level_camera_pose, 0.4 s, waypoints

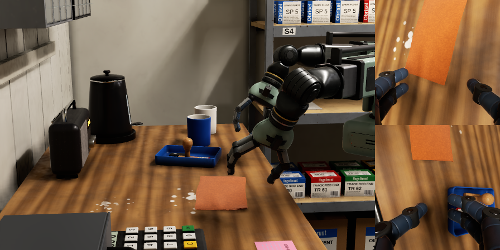R 162 377 1573, -49 84 -24, -87 -47 15, 28, tips 0 -23 146, 12 22 147, -12 22 147. L 142 394 1234, -37 86 35, 93 34 14, 83, tips 0 51 146, 12 -49 147, -12 -49 147. Camera 1365, 0 22 97, 100 1 0
R541594643451584476413453515028t500500500i500500500m500500500 L536598559463586535593534514083t500500500i500500500m500500500

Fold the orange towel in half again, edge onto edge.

R542588672455588485413460530028m500501500 L532597566475592531591512539084t500501500i500499500m500499500
